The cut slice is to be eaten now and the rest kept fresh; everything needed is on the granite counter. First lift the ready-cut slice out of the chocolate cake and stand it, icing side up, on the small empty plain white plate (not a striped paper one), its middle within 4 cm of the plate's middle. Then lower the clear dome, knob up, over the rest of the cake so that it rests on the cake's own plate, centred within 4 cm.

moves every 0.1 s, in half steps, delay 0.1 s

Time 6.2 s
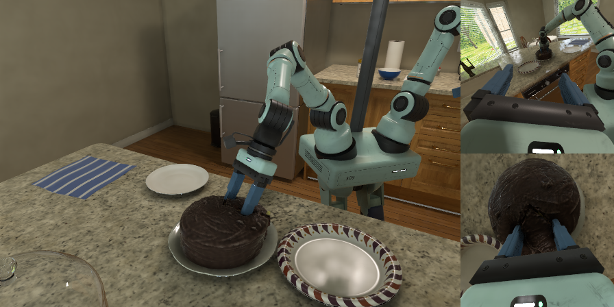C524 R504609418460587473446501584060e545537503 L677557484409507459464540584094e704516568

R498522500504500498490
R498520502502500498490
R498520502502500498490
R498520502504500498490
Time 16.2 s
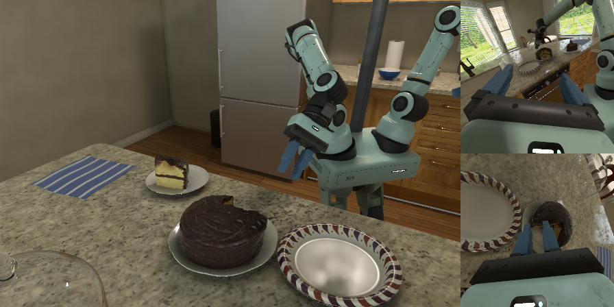C524 R537585413451568445419441500024e559522516 L676557484409507459465540584094e704516568

R594524499505466526500
R590534505503468528500
R589538511502470532500
R585544520500472534500
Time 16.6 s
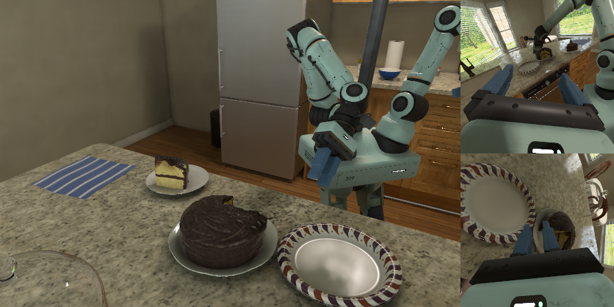C524 R553590413451560437433428483024e559523514 L676557484409507459465540584094e704516568

R582550528500472534500
R580556534500472534500
R576560536500472534500e473542443
R566564531500476532500
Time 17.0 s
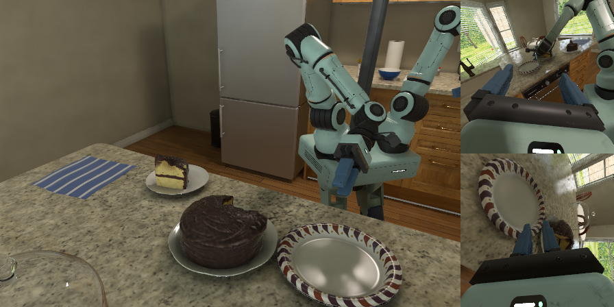C524 R568600419451549428454415473024e556527507 L676557484409507459465540584094e704516568

R551570523498478532500
R533576514496484530500
R518580509493488528500
R508572504491492524500
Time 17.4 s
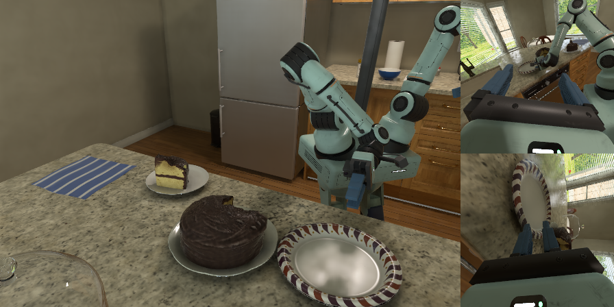C524 R575613422451538421474408471024e553541491 L676557484409507459464540584094e704516568

R504558502493494520500
R502534500
hold
R498504500
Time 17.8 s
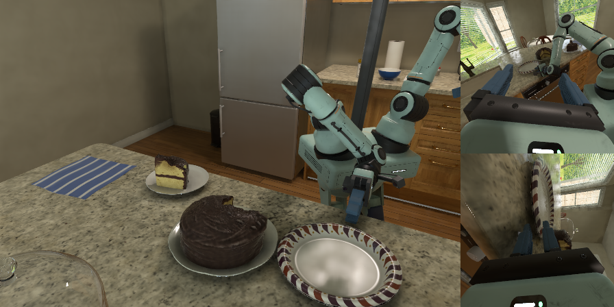C524 R576621423450531419484405474024e553551483 L676557484409507459465540584094e704516568

hold
hold
R491504486
R485506475
R480506469
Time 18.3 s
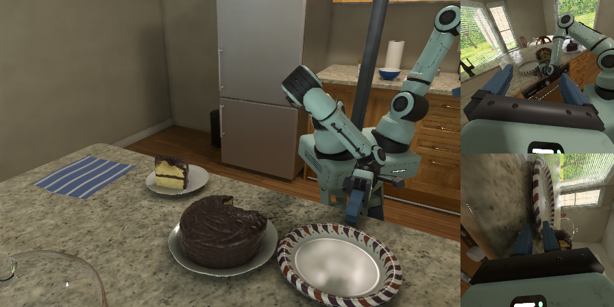C524 R575622421450531419484405474024e552551483 L676557484409507459465540584094e704516568

R482506471
R483504475
R485502475
R485500475e490506503
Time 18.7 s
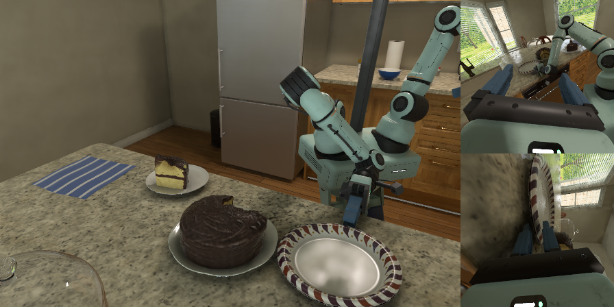C524 R572623416450531419484405474024e551552483 L676557484409507459465540584094e704516568

R485500477
R489500485
R496500492
hold
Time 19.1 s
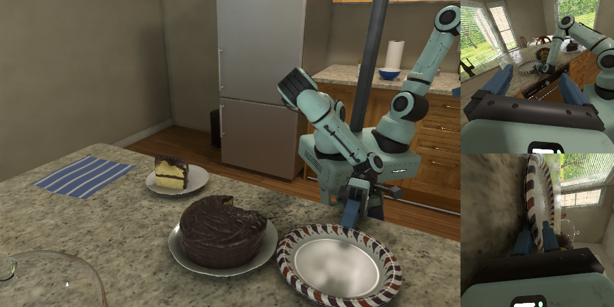C524 R569623412450531419483405473024e550552483 L676557484409507459465540584094e704516568

hold
R500500500500500500476
hold
hold
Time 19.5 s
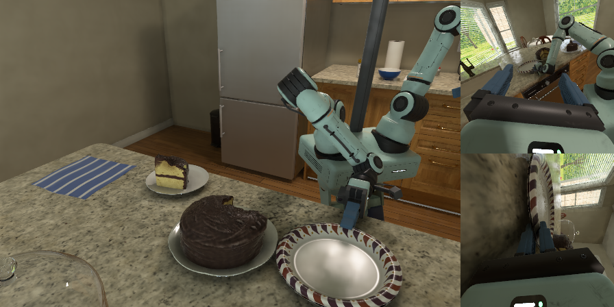C524 R569622412450531419484405474012e550552483 L676557484409507459465540584094e704516568

hold
hold
hold
hold
hold
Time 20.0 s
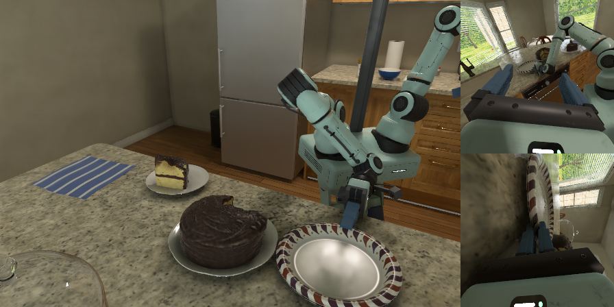C524 R569622412450530419484405475012e550553483 L676557484409507459465540584094e704516568

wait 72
R500478500500500502500
R500454500496500504500
R498430500492500504500
R494420500490500501500
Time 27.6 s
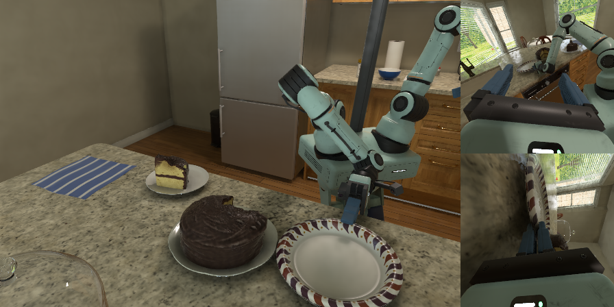C524 R569615412449526418486403478009e551548486 L676557484409507459465540584094e704516568

R488404501485504489500
R482390499479506479500
R478380497472508469500e512422583
R472372495468508468500
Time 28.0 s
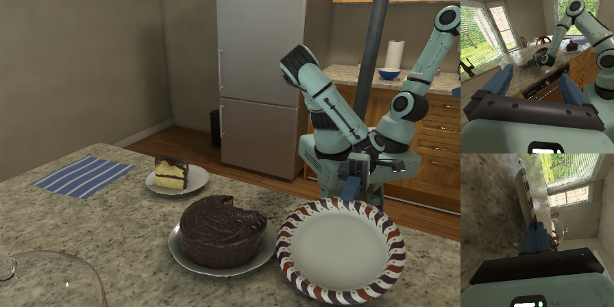C524 R566596412449521416476403491005e553535498 L676557484409507459465540584094e704516568

R462374494468508466500
R452378492466510466500
R447396491462510460500
R445414491457512452500
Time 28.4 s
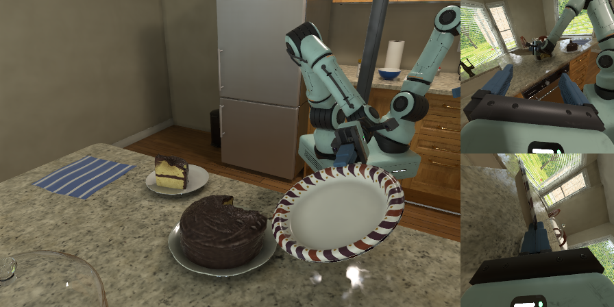C524 R558575411448515416454412513005e561522514 L676557484409507459465540584094e704516568

R441432491455512446500
R437440491455512444500
R433446491455512444500
R432450494453512444500
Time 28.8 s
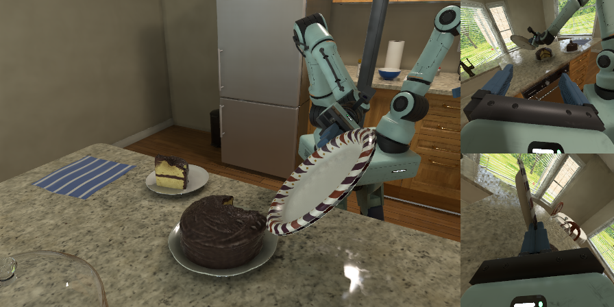C524 R547563409446509416430440538005e566518520 L676557484409507459465540584094e704516568

R428456494453512442500
R425462492453510442500
R423466492453510442500
R421470492455512442500
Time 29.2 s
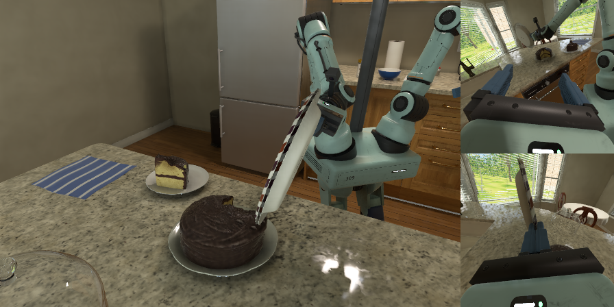C524 R534556407443505418419482555005e567517522 L676557484409507459465540584094e704516568

R415476492455512442500
R405480491453510442500
R393490487453510444500
R387496488453508446500
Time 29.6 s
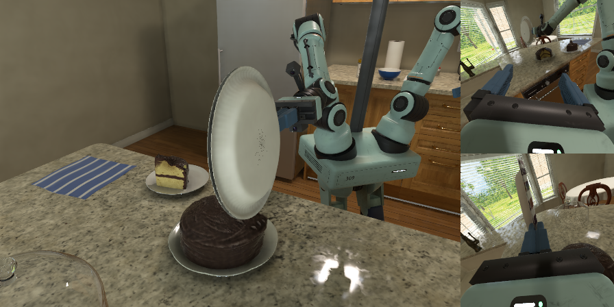C524 R517552406439503421424528559005e563519520 L676557484409507459465540584094e704516568

R401504489462506454500
R421508492468504464500e455526488
R437510491474504471500e442532495
R440510493477504473500e428542502
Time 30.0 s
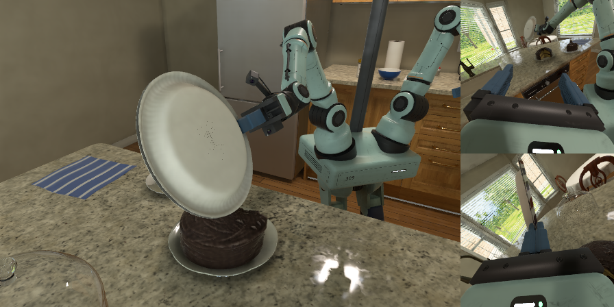C524 R501553404437502422437558552005e554524517 L676557484409507459465540584094e704516568

R421510490470504465500e406562507
R397512487462506454500e390586508
R377514486455508446500e380612504
R373518485451508444500e388630496
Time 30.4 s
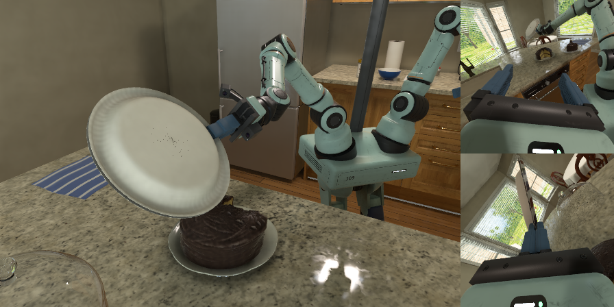C524 R484555401435503424458582539004e536538518 L676557484409507459465540584094e704516568

R379524478453508446500e405642481
R390532472455506448500e426650464
R406538465464504460500e453638448
R420542460473502475500e479622437
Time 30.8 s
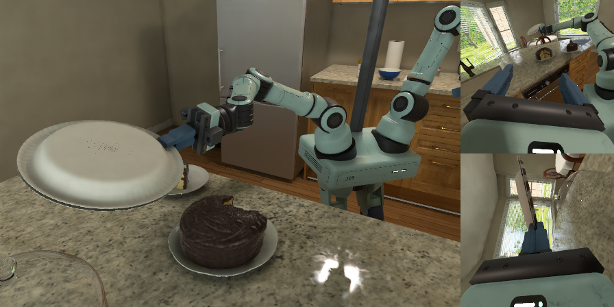C524 R463560397433504426490598515004e521564513 L676557484409507459465540584094e704516568

R435544451479502487500e502606424
R445548445484500491500e522592413
R457546448486500491500e537572410
R468540456490500493500e548546415
